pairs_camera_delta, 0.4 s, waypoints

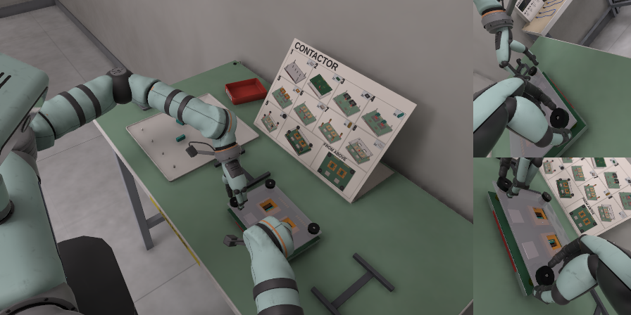R 90 209 825, 0 71 70, 48 -62 62, 21, tips 13 16 104, 13 63 105, 5 36 62. L -4 108 925, 1 71 70, -51 -60 62, 22, tips 12 -15 105, 13 -63 105, 6 -36 62. Base. Camera 1647, 0 -71 -70

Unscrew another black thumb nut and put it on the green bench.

R: position x=+0 y=+1 z=+1 rotation rx=+0.0 ry=+0.2 rz=+0.1 grip=+1 thumb thumb_x=+0 thumb_y=+0 thumb_z=+0 index index_x=+0 index_y=+0 index_z=+0 middle middle_x=+0 middle_y=+0 middle_z=+0 | L: position x=+0 y=+0 z=+1 rotation rx=+0.1 ry=-0.1 rz=-0.1 grip=-8 thumb thumb_x=+0 thumb_y=-6 thumb_z=+0 index index_x=+0 index_y=+4 index_z=+0 middle middle_x=+0 middle_y=+0 middle_z=+0 | base forward=+0 left=-1 turn_left=+0.0
